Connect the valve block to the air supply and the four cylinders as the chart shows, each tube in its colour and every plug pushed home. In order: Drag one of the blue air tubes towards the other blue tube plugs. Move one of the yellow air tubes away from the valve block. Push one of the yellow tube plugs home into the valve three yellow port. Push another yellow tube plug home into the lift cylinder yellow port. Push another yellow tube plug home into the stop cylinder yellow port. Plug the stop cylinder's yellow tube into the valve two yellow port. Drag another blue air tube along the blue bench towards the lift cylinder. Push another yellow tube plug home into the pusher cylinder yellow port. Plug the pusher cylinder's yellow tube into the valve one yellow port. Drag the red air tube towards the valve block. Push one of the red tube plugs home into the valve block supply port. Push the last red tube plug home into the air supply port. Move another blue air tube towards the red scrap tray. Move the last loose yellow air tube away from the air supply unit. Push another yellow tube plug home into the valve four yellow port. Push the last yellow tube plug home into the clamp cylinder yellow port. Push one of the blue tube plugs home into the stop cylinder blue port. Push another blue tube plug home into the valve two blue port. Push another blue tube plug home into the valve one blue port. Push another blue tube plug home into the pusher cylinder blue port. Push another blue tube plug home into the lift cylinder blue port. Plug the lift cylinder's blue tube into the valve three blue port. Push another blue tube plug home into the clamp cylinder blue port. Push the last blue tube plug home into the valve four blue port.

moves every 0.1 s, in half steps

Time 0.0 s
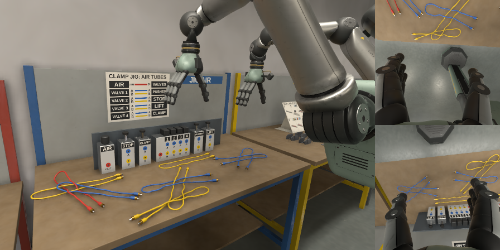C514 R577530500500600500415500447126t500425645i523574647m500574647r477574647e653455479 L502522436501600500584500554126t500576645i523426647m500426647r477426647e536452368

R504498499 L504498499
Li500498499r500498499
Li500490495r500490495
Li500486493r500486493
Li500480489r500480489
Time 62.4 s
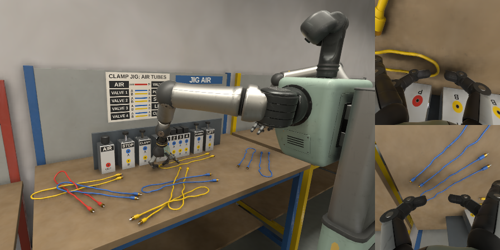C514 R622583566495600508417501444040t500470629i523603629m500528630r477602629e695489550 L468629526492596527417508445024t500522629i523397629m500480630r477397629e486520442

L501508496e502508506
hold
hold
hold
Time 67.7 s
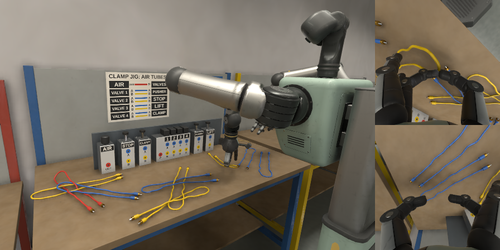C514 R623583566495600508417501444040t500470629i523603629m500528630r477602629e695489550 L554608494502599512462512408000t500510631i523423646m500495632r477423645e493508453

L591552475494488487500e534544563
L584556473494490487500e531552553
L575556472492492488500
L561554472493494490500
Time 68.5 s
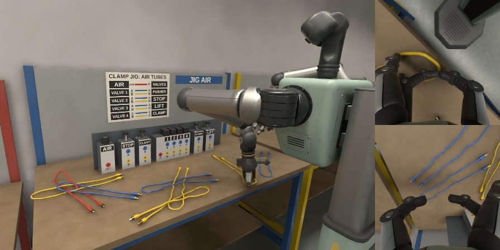C514 R623583566495600508417501444040t500470629i523603629m500528630r477602629e695490550 L579629484514599504472508404000t500510631i523421645m500495632r477421644e503527469

L504508492t500486490m500521484r500504502
Lt500484488i500503501m500524481r500504502
Lt500482486m500526478r500503501
L499498498500500500500t500481485i500502501m500529475r500502501
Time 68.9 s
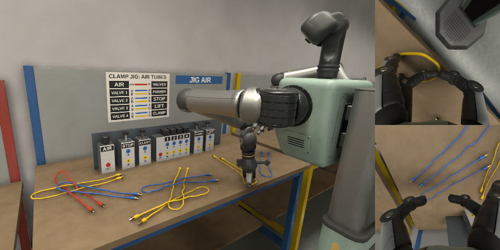C514 R623584566495600508417501444040t500470629i523603629m500528630r477602629e695490550 L580629484515599505473509404000t500510631i523421644m500495633r477421644e503528468

hold
hold
Li500501500
Lt500480484
L499498498500500500500
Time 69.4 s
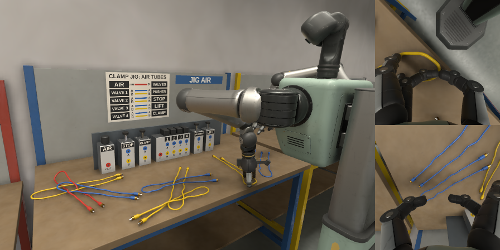C514 R623583566495600508417501444040t500470629i523603629m500528630r477602629e695490550 L580628485515599506473509404000t500511631i523422645m500495633r477422645e503528468

hold
hold
hold
Lt500481484i500500501m500528475r500499500
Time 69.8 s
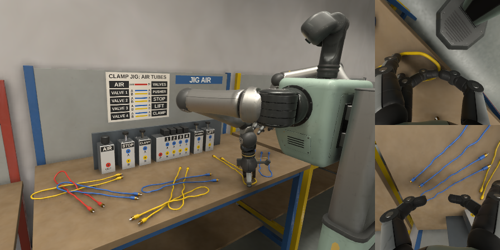C514 R623583566495600508417500444040t500470629i523603629m500528630r477602629e695490550 L580628485515599506474510404000t500511631i523422645m500495633r477422645e503528468

Lt500488490i500494497m500518484r500494497
Lt500504496i500486493m500497494r500485491
Lt500515499i500482489m500481498r500481488
Lt500519500i500482488m500478498r500486491
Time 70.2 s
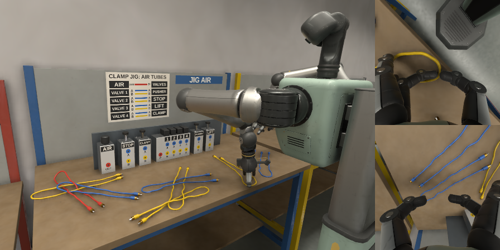C514 R623583566495600508417500444040t500470629i523603629m500528630r477602629e695490550 L580628485515599506473509404010t500516629i523408638m500488629r477407637e503528468

Li500487490m500479501r500489492
Lt500509501i500491493m500490501r500492494
hold
hold
Lt500500499m500501500
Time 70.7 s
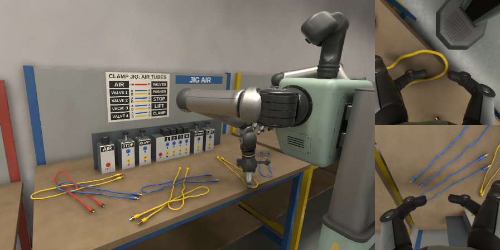C514 R623583566495600508417500444040t500470629i523603629m500528630r477602629e695490550 L580628485515599505473509404037t500528630i523397629m500473631r477397629e503528468

hold
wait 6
L501492496496502499500
L500480494494504500500
L501460496
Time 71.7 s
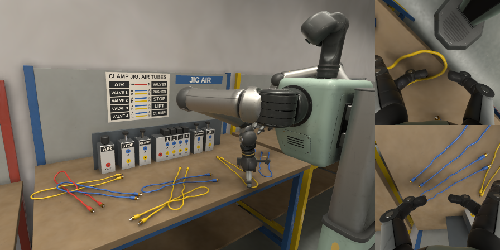C514 R623583566495600508417500444040t500470629i523603629m500528630r477602629e695490550 L580626484515599503472507404036t500528629i523397629m500474631r477397629e503526468

L501446497
L499446498
L499454498
L501472497
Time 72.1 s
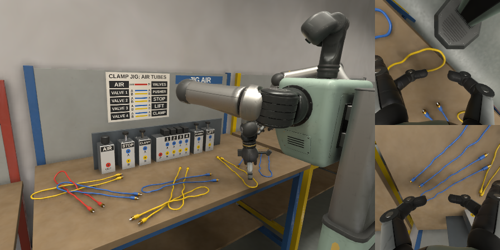C514 R623583566495600508417500444040t500470629i523603629m500528630r477602629e695490550 L580616484515599503472507404036t500528629i523397629m500474631r477397629e502518467

hold
hold
L499500498
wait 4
L497500499
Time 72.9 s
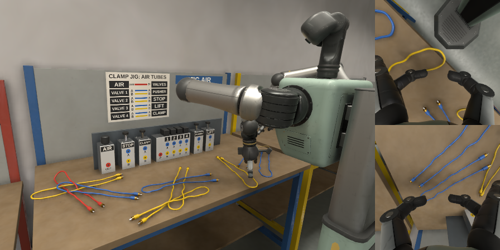C514 R623583566495600508417500444040t500470629i523603629m500528630r477602629e695490550 L580615484515599502472507404036t500528629i523397629m500474631r477397629e502517467

hold
hold
hold
R516498510 L495496512501508504500t500496500m500504500
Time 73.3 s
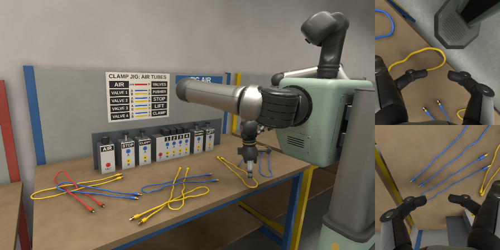C514 R623583567495600508417501444040t500470629i523603629m500528630r477602629e695490550 L579615485515599502471506404036t500528629i523397629m500474631r477397629e502517467

R535498525 L489492533502516508500t500495500m500505500
R549500537 L482488562503522510500m500505500e522472518
R554500539500502500500 L475486586506526511500t500496500m500504500e528466521
R546498532 L469482600506528513500m500502500
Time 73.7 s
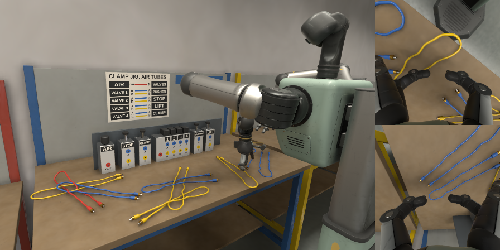C514 R634584575495600507417500445040t500470629i523603629m500528630r477602629e703494547 L575612500507600503454506411026t500523629i523397629m500479631r477397629e506512471

R529498520500500500500 L465482603506528513500t500501499m500503499
R513498508 L465482603508528512500t500496498i500503502m500509496r500502502
L464482606511530513500t500499500i500501500m500500501r500500499
L464486604510530512500t500497499i500501501m500504499r500501501e537476524
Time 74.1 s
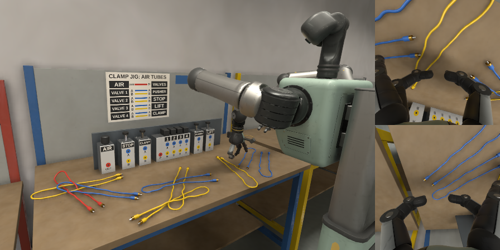C514 R636584577495600507417500444040t500470629i523603629m500528630r477602629e706495546 L568609521500600507437506422019t500522628i523399631m500485629r477398630e513507476

L464486606512530511500t500500501i500498498m500495502r500499499
L465486610512530511500m500497501r500497497
L466488605512530511500r500498498
L467492601514528510500r500498498
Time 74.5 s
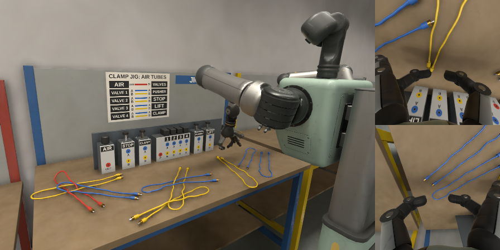C514 R636584577495600507417500444040t500470629i523603629m500528630r477602629e706495546 L559607548494599516419505441023t500521629i523401632m500481631r477400631e521505482

L467496594513526508500i500498498r500497497e536504522
L472508578513524507500i500498498e531508519
L481518554510520505500e522518516
L492528528507514502500
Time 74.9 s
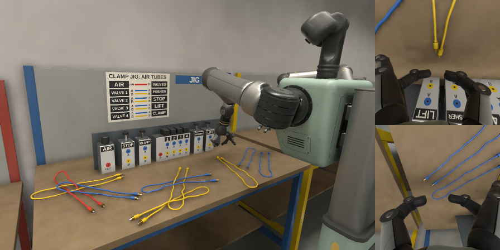C514 R636584577495600507417500444040t500470629i523603629m500528630r477602629e706495546 L554609564493597524411505456023t500522629i523403634m500480631r477400631e528506486

L497528505504506501500i500495495
L499520496503502501500
hold
hold
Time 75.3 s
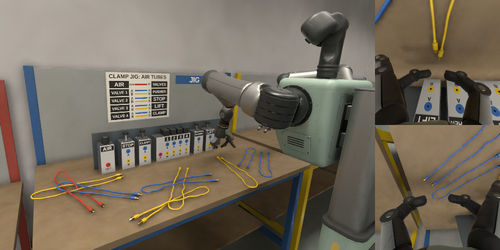C514 R636584577495600507417500444040t500470629i523603629m500528630r477602629e706495546 L554613565493597525410505457023t500522629i523402633m500480631r477400631e528509486

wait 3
R499498496
R496498495
hold
hold
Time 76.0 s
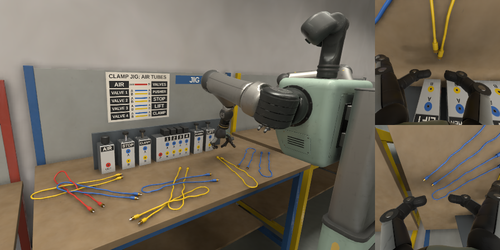C514 R636584577495600507417500444040t500470629i523603629m500528630r477602629e706495547 L554613565493597525410505457023t500522629i523402633m500480631r477400631e528509486

hold
L498512492503494497500
L496530489505488494500
L493542485505486494500
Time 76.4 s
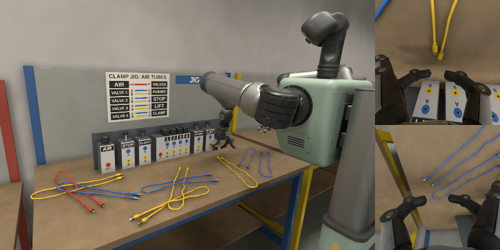C514 R636584577495600507417500444040t500470629i523603629m500528630r477602629e706495547 L554616564494596526412507453023t500522629i523402633m500480631r477400631e526512486

L492544488503486495500
L495542491501490496500
L499536496501496497500
L499528496502498499500
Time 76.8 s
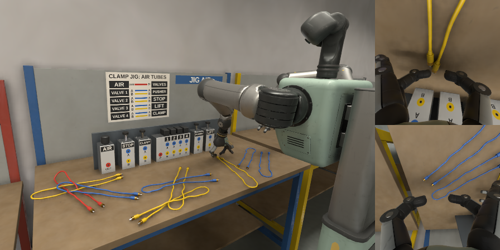C514 R636584577495600507417500444040t500470629i523603629m500528630r477602629e706495547 L553625562495596527416511447023t500522629i523402633m500480631r477400631e524519486

L501518496
L499508496
hold
L494504494
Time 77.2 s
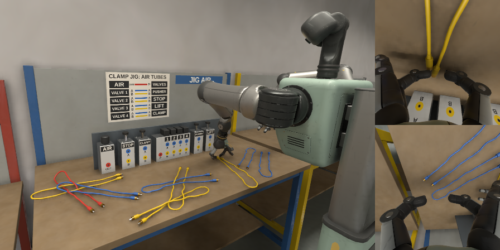C514 R636584577495600507417500444040t500470629i523603629m500528630r477602629e706495547 L553628562495596528416511447023t500522629i523402633m500481630r477400631e524520486

L487506492m500498501
L484510490m500498502
L482514491m500497502e497504499
L484514490m500497503
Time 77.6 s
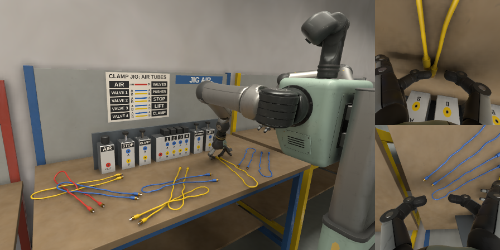C514 R636584577495600507417500444040t500470629i523603629m500528630r477602629e706495547 L551628562495596528416511447022t500522629i523402633m500482628r477400631e522520485

R499498498 L489516491m500496504
L494508495m500498503
hold
hold
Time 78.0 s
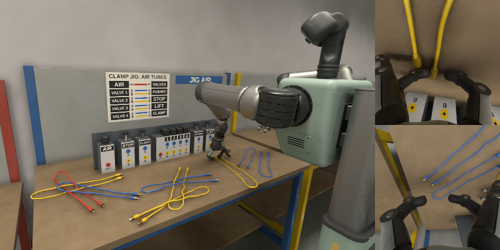C514 R636584577495600507417500444040t500470629i523603629m500528630r477602629e706495547 L548630561495596528416512447024t500521628i523402633m500479631r477400631e522521484

hold
hold
hold
L504506492495500506500t500500501m500504499r500498498
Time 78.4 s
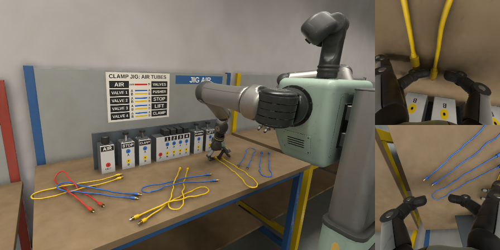C514 R636584577495600507417500444040t500470629i523603629m500528630r477602629e706495547 L548630561495596528416511447025t500521628i523402633m500478632r477400631e522521484

L507508487493500511500t500496501m500507498
hold
Lm500506499
Lt500497501m500505500
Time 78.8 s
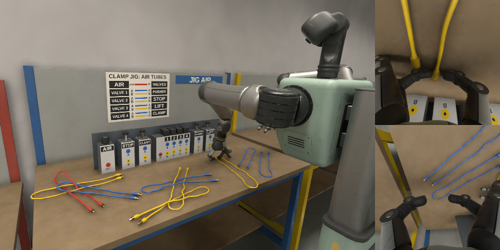C514 R636584577495600507417500444040t500470629i523603629m500528630r477602629e706495547 L549630560490596525416506446018t500518629i523402633m500483631r477400632e525521486

Lt500497500m500505500
Lt500497500m500505500
Lt500497500m500505500
Lt500501500m500501500
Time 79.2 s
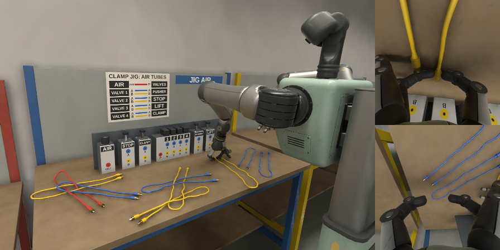C514 R636584577495600507417500444040t500470629i523603629m500528630r477602629e706495547 L549630560491596525416506446010t500515629i523402633m500488630r477400632e525521486

Lt500494496i500497498m500510494r500499499
Lt500487491i500501500m500521485r500501501
Lt500482487i500504503m500527478r500505504
Li500506505m500525481r500506505
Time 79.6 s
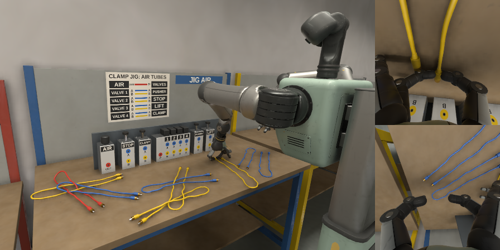C514 R636584577495600507417500444040t500470629i523603629m500528630r477602629e706495547 L549630560491596525416506446007t500515628i523401632m500489629r477402634e525521486

Lt500482488i500506505m500527480r500507505
Li500506505r500506504
Li500495496r500493494
Li500490491r500488491
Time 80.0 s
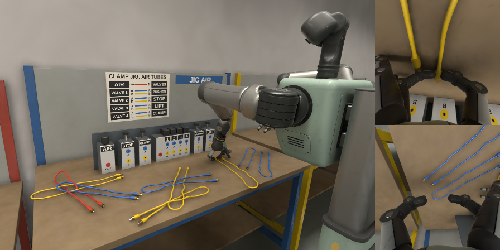C514 R636584577495600507417500444040t500470629i523603629m500528630r477602629e706495547 L549630560491596525416507446007t500514628i523403634m500490630r477409638e525521486

Li500489490r500488490
hold
Li500499499
Lt500483489i500503503r500496496
